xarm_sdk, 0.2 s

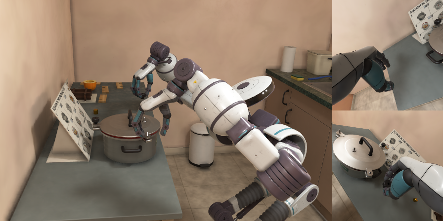R 501 -478 226, -1 -1 -100, 99 13 -1, 25, tips 21 36 153, 33 80 155, 8 82 154. L 701 117 278, 0 0 -100, -97 26 0, 55, tips 21 -20 153, 33 -96 154, 9 -96 154. Base. Camera 1144 1121 762, -41 -84 -34, -90 43 4
right.set_servo_cartesian([500.6, -478.0, 225.9, -179.5, 0.4, 97.7])
right.set_gripper_position(179)
right.move_thumb(21.1, 35.6, 152.9)
right.move_index(33.3, 80.4, 154.8)
right.move_middle(8.3, 81.8, 154.4)
left.set_servo_cartesian([700.5, 117.2, 278.2, 179.9, 0.0, -104.9])
left.set_gripper_position(396)
left.move_thumb(21.0, -20.0, 153.2)
left.move_index(33.4, -95.5, 154.3)
left.move_middle(9.3, -96.0, 154.3)
base.move(0.0, 0.0, 0.0)

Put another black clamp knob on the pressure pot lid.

right.set_servo_cartesian([518.9, -427.4, 233.9, -180.0, 0.2, 99.5])
right.set_gripper_position(73)
right.move_thumb(23.3, 57.7, 146.3)
right.move_index(31.8, 69.0, 151.7)
right.move_middle(7.9, 70.3, 150.4)
left.set_servo_cartesian([700.3, 117.3, 278.5, 179.9, -0.1, -104.9])
left.set_gripper_position(397)
left.move_thumb(21.1, -19.7, 153.2)
left.move_index(33.4, -95.6, 154.3)
left.move_middle(9.3, -96.1, 154.3)
base.move(0.1, 0.0, 0.0)
